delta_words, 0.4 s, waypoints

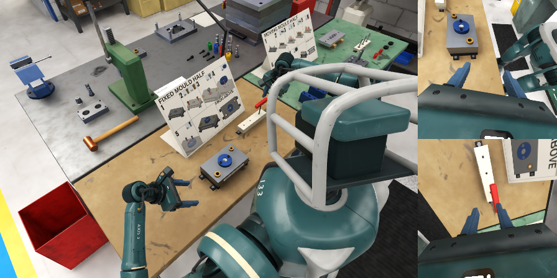R 249 788 879, -12 98 14, -66 -18 73, 38. L -90 808 417, 71 64 31, 40 0 -92, 73. Base. Camera 948, -2 77 63, 100 3 0

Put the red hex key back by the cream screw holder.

R right 38 up 23 near 44 tipaway 11 tipleft 10 L right 0 tipaway 0 B500500500
